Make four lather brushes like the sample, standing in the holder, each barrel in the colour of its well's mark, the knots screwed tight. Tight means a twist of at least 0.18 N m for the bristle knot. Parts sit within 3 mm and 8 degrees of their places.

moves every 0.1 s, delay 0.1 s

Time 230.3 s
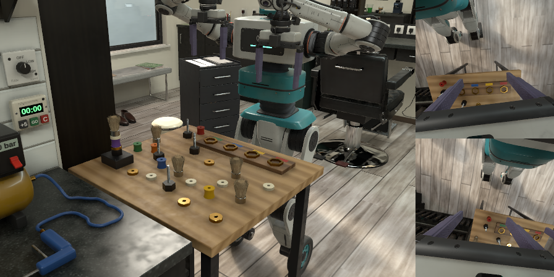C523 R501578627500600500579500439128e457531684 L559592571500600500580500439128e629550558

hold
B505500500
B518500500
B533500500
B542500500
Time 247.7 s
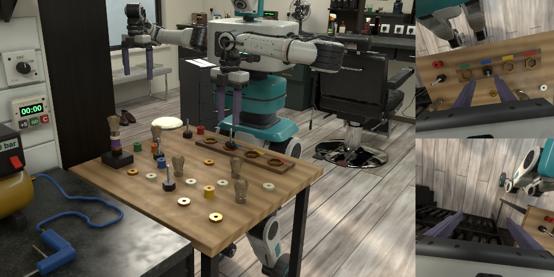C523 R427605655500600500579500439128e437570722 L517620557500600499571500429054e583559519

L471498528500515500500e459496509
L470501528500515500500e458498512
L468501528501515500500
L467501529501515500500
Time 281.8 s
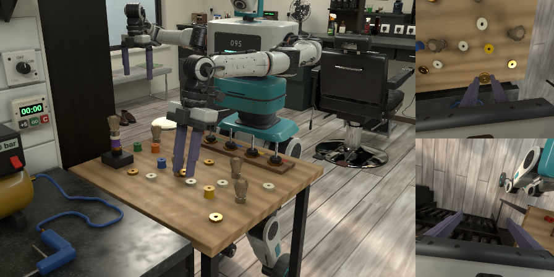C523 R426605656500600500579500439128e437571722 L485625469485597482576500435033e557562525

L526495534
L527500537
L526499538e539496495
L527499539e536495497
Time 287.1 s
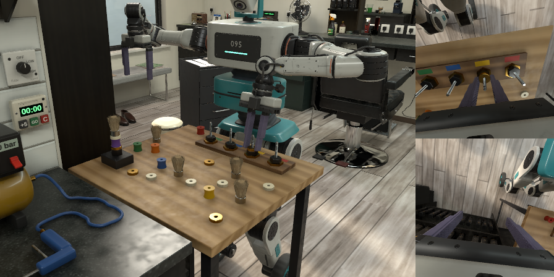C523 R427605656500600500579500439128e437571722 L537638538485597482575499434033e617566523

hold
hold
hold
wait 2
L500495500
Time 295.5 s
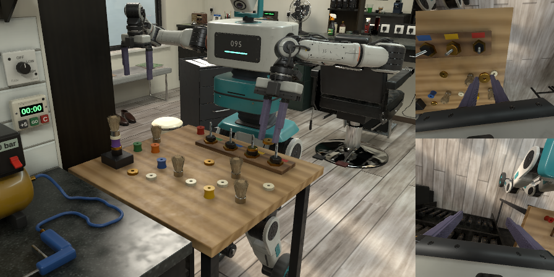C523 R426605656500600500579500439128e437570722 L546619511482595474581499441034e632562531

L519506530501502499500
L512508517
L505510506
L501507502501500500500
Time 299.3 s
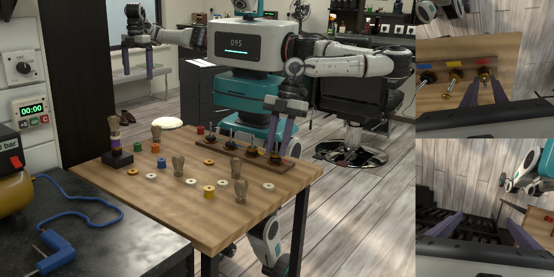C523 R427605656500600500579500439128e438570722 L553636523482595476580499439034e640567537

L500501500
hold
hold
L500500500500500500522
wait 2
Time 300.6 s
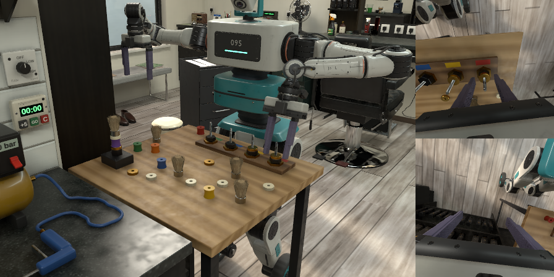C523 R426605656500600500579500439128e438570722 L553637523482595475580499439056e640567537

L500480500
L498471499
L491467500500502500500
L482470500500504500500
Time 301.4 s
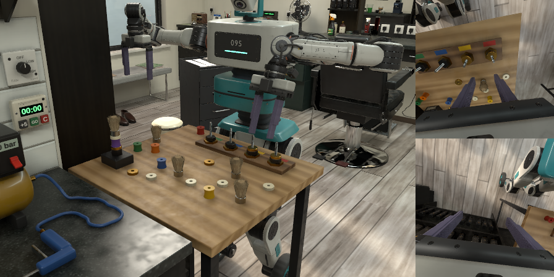C523 R427605656500600500579500439128e437570722 L538620521479595478572499431056e629561529

L455499495500510500500
L456500494500510501500
L456499495500509501500
L456499496499509501500
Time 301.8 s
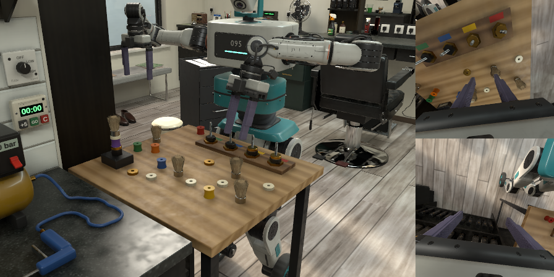C523 R426605656500600500579500439128e437571722 L519619519477596482561500421056e611559522

L455500497499510501500e462496495
L454501497500510501500
L454500496500510501500
L455501496499510501500
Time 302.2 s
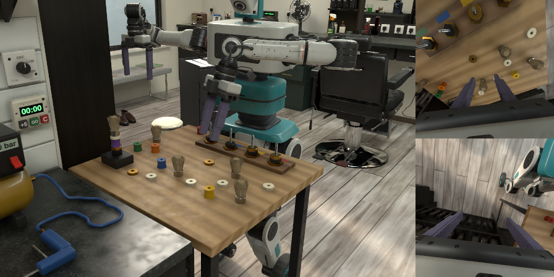C523 R427605656500600500579500439128e437572722 L501619518474595485550500413056e593558519

L456500496499509501500
L456500495500509501500
L456500494500510501500
L456500494499510501500
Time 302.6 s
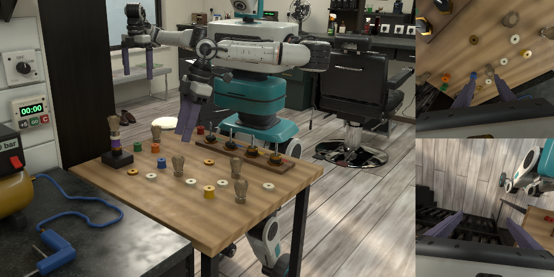C523 R426605656500600500579500439128e437572722 L479619516472595490535500406056e575559520

L455501494499510501500e458500514
L454501494499509501500
L455499494499509501500
L457500495499509501500
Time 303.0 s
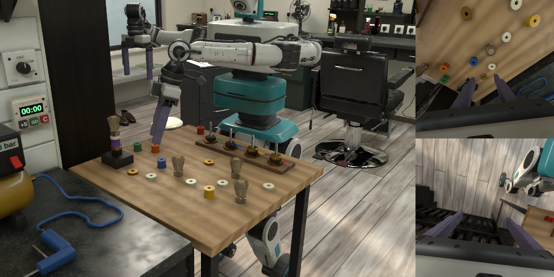C523 R426605656500600500579500439128e437572722 L458620514471595494520500402056e555560527

L463508496499508501500
L469518497499507501500
L481531497499504501500
L493542498
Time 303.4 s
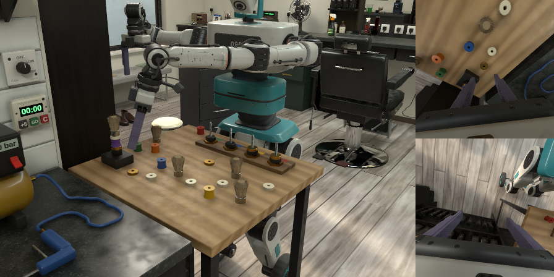C523 R426605656500600500579500439128e437572722 L444623513470595498509500400056e535564541

L499541498
L500534499
L499524500
L499515500
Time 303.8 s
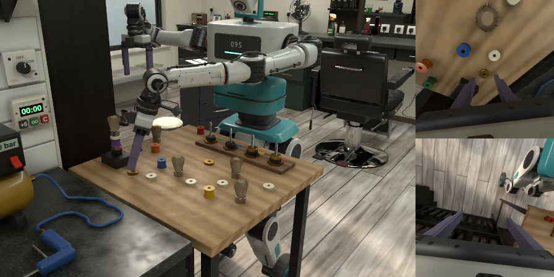C523 R427605656500600500579500439128e437572722 L443641513469595497508500400056e533573543

L499507500
hold
hold
hold
L499502499
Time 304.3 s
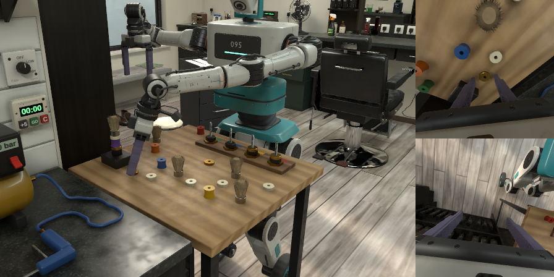C523 R426605656500600500579500439128e437572722 L442644513469595497509500400056e532575544

L498504499
L498506500
L499505499
hold
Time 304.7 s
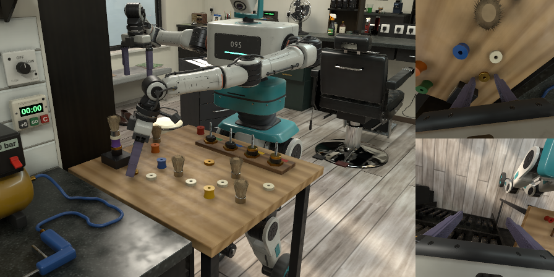C523 R426605656500600500579500439128e437572722 L442646512469595497509500400056e531576546

hold
L500500500500500500460
L500500500500500500460
L500500500500500500460
hold
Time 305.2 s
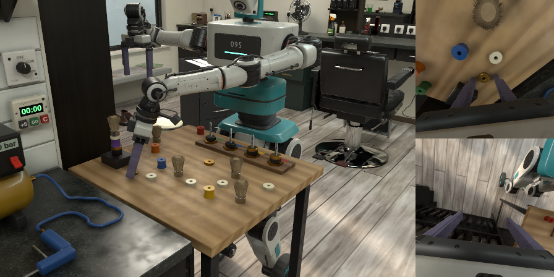C523 R426605656500600500579500439128e437572722 L442646512469595497509500400056e530576546

L500500500500500500461
hold
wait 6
L500495501
L500488501
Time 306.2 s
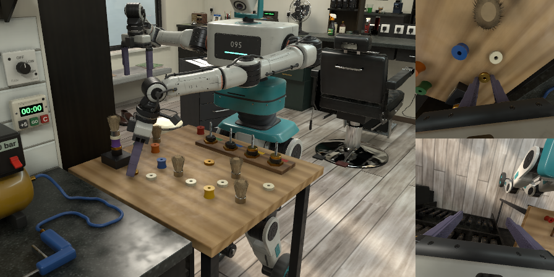C523 R426605656500600500579500439128e437572722 L442646512469595497509500400034e530576546

L500477500e502485496
L500468501
L500460501
L501458503
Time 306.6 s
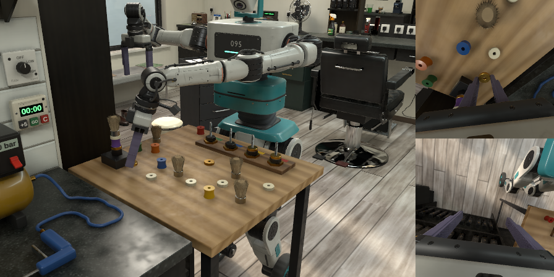C523 R426605656500600500579500439128e437571722 L441637513469595497509499400034e531570545

L507461509500499500500
L515468515500497500500
L523482519501496500500e534486472
L529495524501495500500
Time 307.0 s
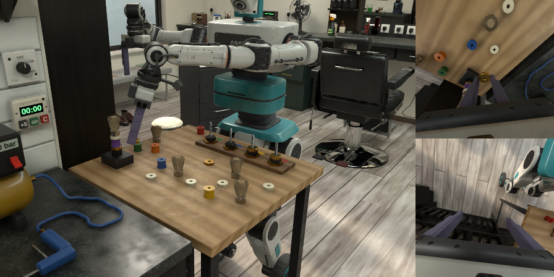C523 R426605656500600500579500439128e437571722 L444620516469595495511499401034e538562538

L532501527501494499500
L532500529501494499500
L533501530501494499500
L533502531501494499500
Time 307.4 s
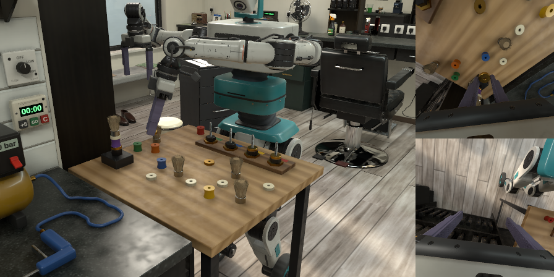C523 R427605656500600500579500439128e437571722 L456619526469595493518499402034e553559528

L534503530501494499500e523493491
L535503530501494499500e522492492
L534502530501494500500e518494494
L532501531501494499500e514495496
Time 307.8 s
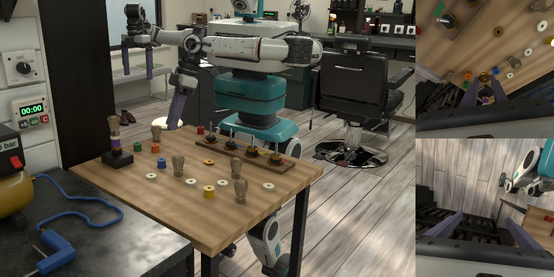C523 R426605656500600500579500439128e437571722 L473619541470595490529499404034e564556523

L532500532501493499500e511494498
L533499533501493499500e509493499
L534500533501494499500e507493500
L534501533501494499500
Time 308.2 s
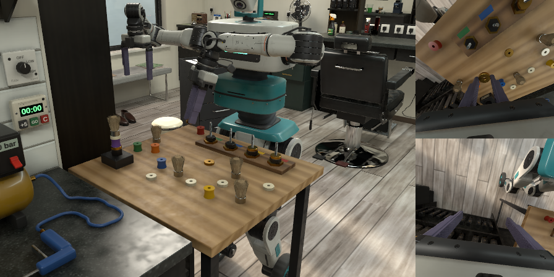C523 R426605656500600500579500439128e437571722 L487619554471595487538499408034e570553522

L531503528501494499500
L526506522500495499500
L516508513
L506510505
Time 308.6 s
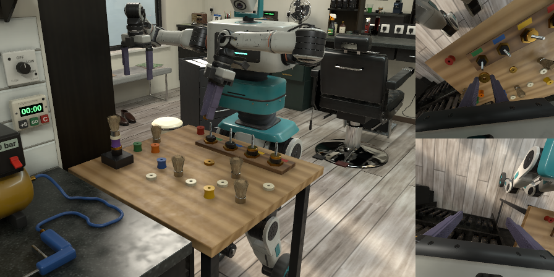C523 R427605656500600500579500439128e437571722 L501620566472595485546499411034e571551522

L501507501501500500500
L500503501
hold
hold
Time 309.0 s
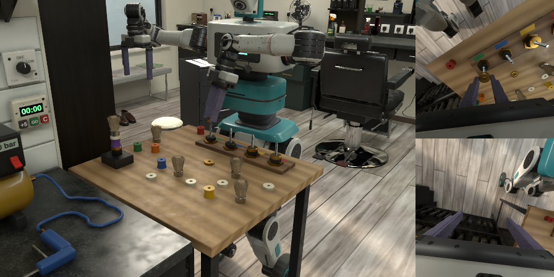C523 R427605656500600500579500439128e437571722 L502623568473595485546500411034e571553522

L499501499
L498502499
hold
hold
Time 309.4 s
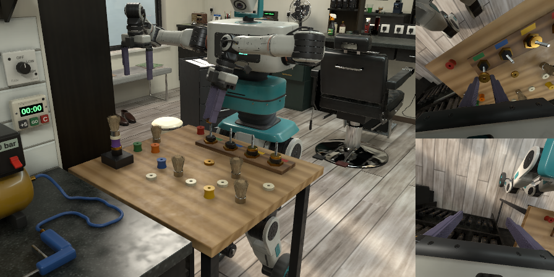C523 R427605656500600500579500439128e437571722 L502624568473595485546500411034e570553522

L500500499
hold
L500500500
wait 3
L501500500
L501500501
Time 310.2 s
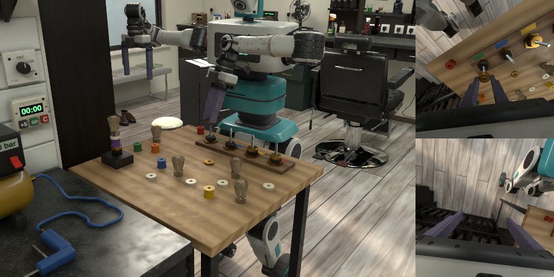C523 R426605656500600500579500439128e437571722 L502624567473595485546500411034e570553522

L501500501
hold
hold
L500502499
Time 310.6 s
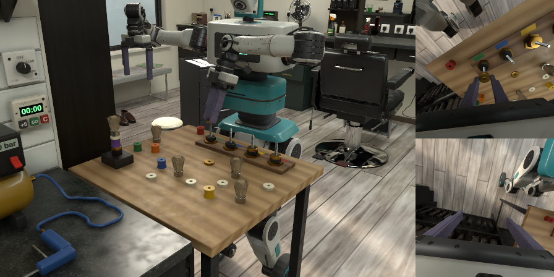C523 R426605656500600500579500439128e437571722 L502624568473595485546500411034e570553522

L500503499
L500504500
L500504500
L500504500
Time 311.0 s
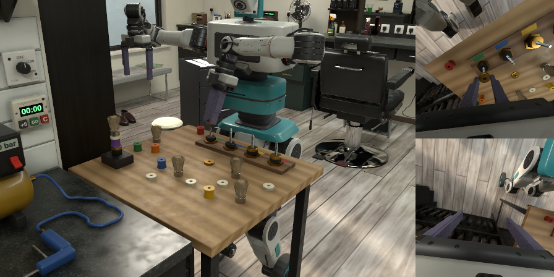C523 R426605656500600500579500439128e437571722 L502625567473595485546500411034e570554522

L500503500
hold
hold
L500500500
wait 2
L500503500
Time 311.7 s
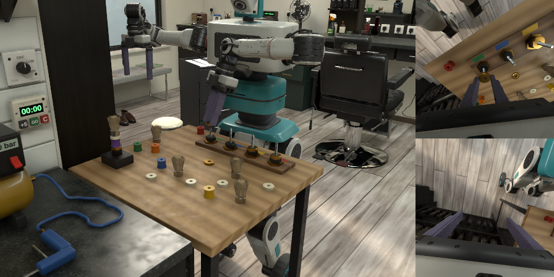C523 R426605656500600500579500439128e437571722 L502626567473595485546500411034e570555522

L500506500
L500509501
L501511501
L501512500
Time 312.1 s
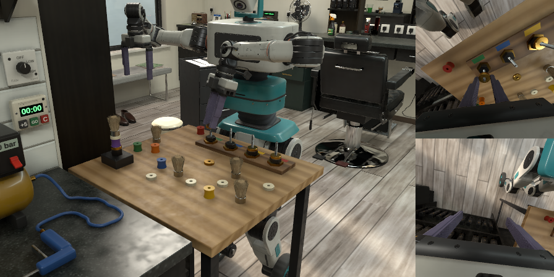C523 R426605656500600500579500439128e437571722 L502630568473595485546500411034e570556522

L500512500
L500512500
L500511500e498503500
L500509500
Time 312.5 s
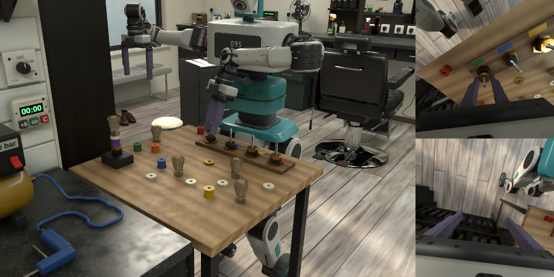C523 R426605656500600500579500439128e437571722 L502635568473595485546500411034e569560521

L500507499
L499504499
hold
hold
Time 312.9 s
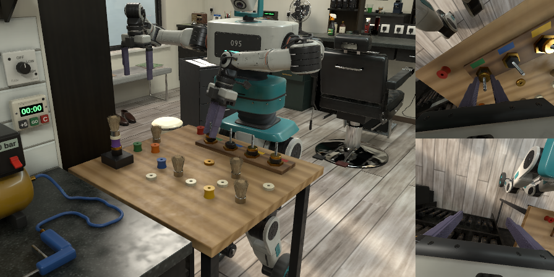C523 R427605656500600500579500439128e437571722 L502637567473595485546500411034e569561521

L500500500500500500522
hold
hold
hold
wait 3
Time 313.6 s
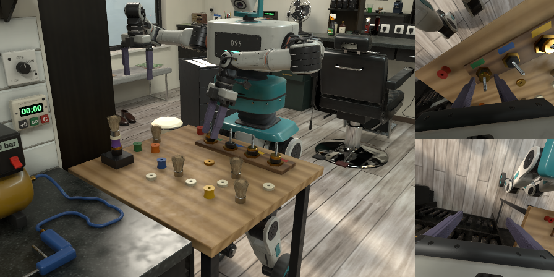C523 R426605656500600500579500439128e437571722 L502637567473595485546500411056e569561521

hold
L500495500
L500489500
L501480500
L501472499
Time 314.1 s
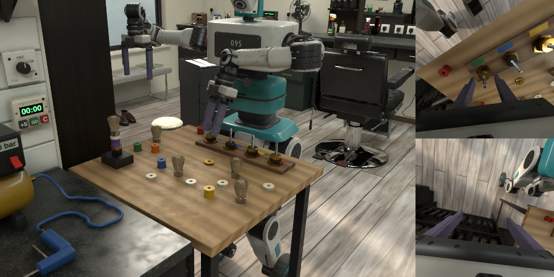C523 R426605656500600500579500439128e437571722 L502634567473595485546500411056e569559521

L500467493501498498500
L499468484502496496500
L499480472503495494500
L499494463505493492500
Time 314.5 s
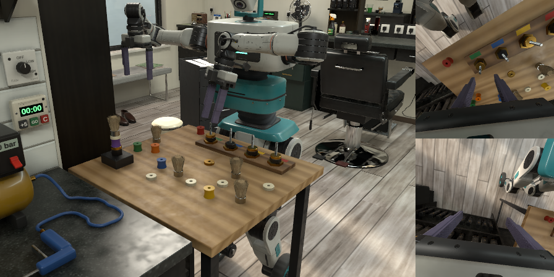C523 R426605656500600500579500439128e437571722 L502621562477596486550500413056e573552522

L499501459506491492500
L499502458505491492500e506502499
L500500459505492492500e502500500
L500500459505492492500
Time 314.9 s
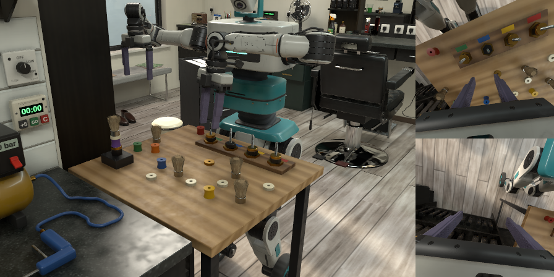C523 R427605656500600500579500439128e437571722 L502621547489599492559500419056e577553520

L501510465505493493500
L501522474504494495500
L501533486
L500539496
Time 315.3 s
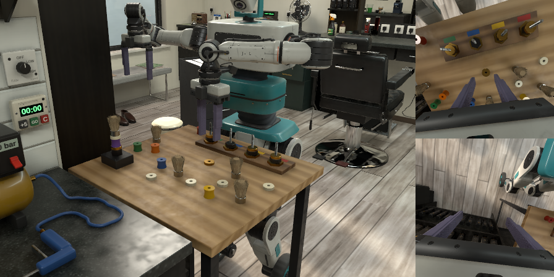C523 R426605656500600500579500439128e437571722 L502627531500600500568500427056e576557520

L500537501
L499531501e496512500
L499522500e498507500
L499513500
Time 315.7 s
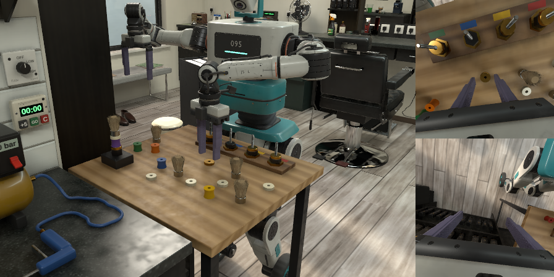C523 R427605656500600500579500439128e437571722 L502642531501600500568499426056e575564520

L500506500
hold
hold
hold
L500502500
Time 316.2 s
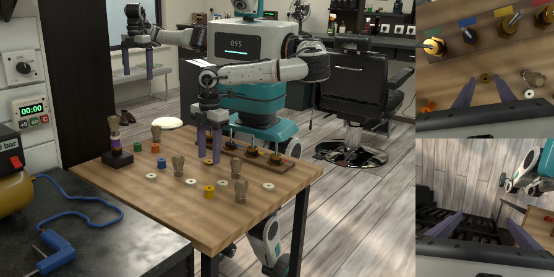C523 R427605656500600500579500439128e437571722 L502644531500600499568499426056e575566520

L500505499
L500507499
L500507499
hold
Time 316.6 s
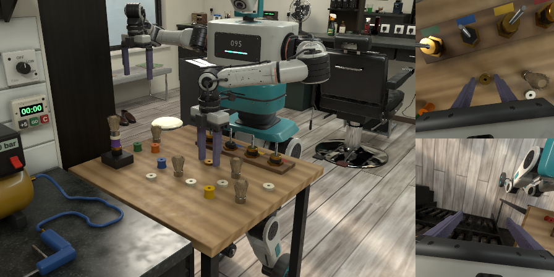C523 R427605656500600500579500439128e437571722 L502647530500600499568500426056e575567520

hold
L500500500500500500460
L500500500500500500460
L500500500500500500460
hold
L500500500500500500460
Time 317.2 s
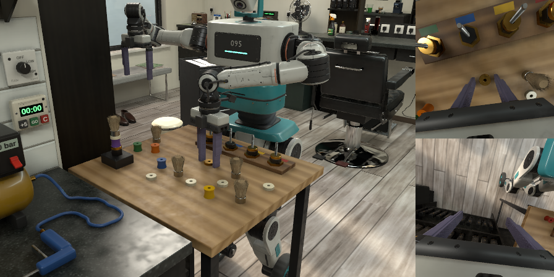C523 R426605656500600500579500439128e437571722 L502647530500600499568500426048e575567520

L500500500500500500490
L500500500500500500490
L500500500500500500490
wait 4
L499495499
L499489499
L500479500
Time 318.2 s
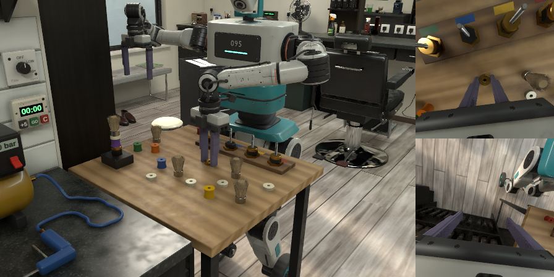C523 R426605656500600500579500439128e437571722 L502647530500600499568499426034e575567520

L501470501
L501463500
L501460500e501479502
L505462504e504479502
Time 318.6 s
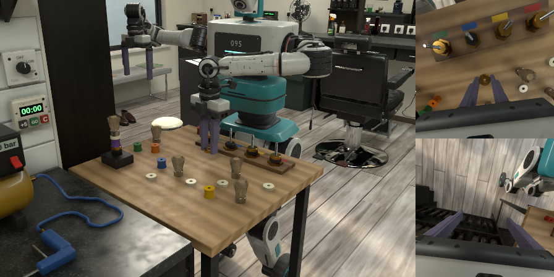C523 R427605656500600500579500439128e437571722 L502634530500600499568500426034e576562520

L511468511e508484501
L518480521e513490499
L523492530e514494499
L524499534e513497499
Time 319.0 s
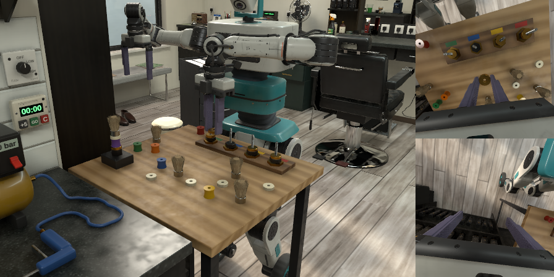C523 R426605656500600500579500439128e437571722 L505621533500600499568499426034e580555520

L524502534501500499500e512499499
L522503529e510499500
L518505523
L511507514
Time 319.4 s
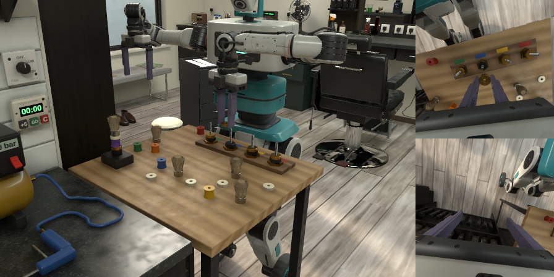C523 R427605656500600500579500439128e437571722 L517621549500600499568499426034e586553520

L505508505
L502506501
L500502500
hold
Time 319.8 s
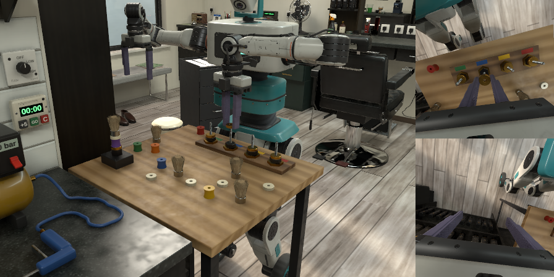C523 R426605656500600500579500439128e437571722 L520624553501600500568499426034e587555519

hold
L500501501
L500502502
hold
hold
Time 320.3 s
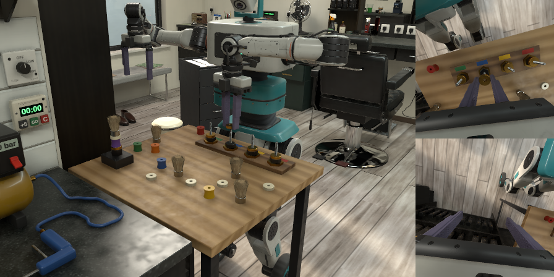C523 R426605656500600500579500439128e437571722 L520624553500600500568499426034e587555519

hold
L501501500
L501503500
L500505501
L500505501
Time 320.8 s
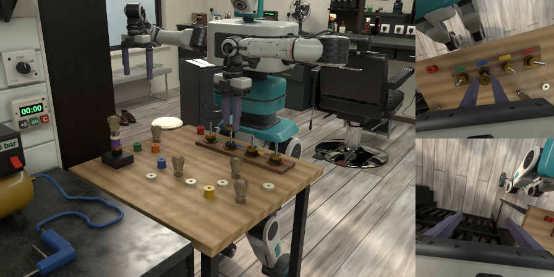C523 R427605656500600500579500439128e437571722 L520626553500600500568499426034e587555519

L500505501
L500504501
hold
hold
